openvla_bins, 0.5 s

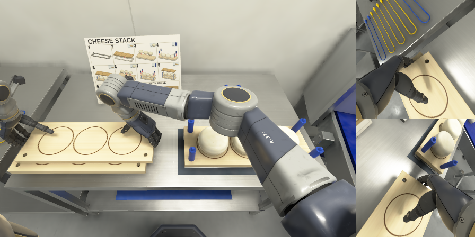R -144 60 644, -39 57 72, 92 25 30, 96, tips 15 -12 123, 21 111 122, 4 112 124, -13 111 120, -28 105 102. L -519 61 642, 39 57 72, 92 -25 -31, 96, tips 15 12 123, 22 -111 122, 4 -112 124, -12 -110 120, -28 -105 102. Base. Head 0 52. Camera 637, 0 -62 -78

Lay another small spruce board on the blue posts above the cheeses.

126 118 116 128 128 128 251 128 128 128 128 123 130 128 123 129 128 124 129 128 128 128 130 118 116 128 128 128 253 128 128 128 127 133 130 128 133 129 128 131 129 128 128 128 128 128 128 128 128
